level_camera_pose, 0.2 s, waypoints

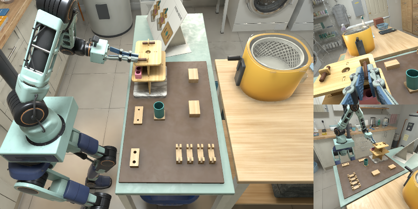R -138 712 815, 96 27 -3, -3 0 -100, 11. Base. Camera 953, -4 79 61, 100 5 0
R465678454596527497497500400011 B500500500

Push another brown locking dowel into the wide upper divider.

R467678454596527497497500400000
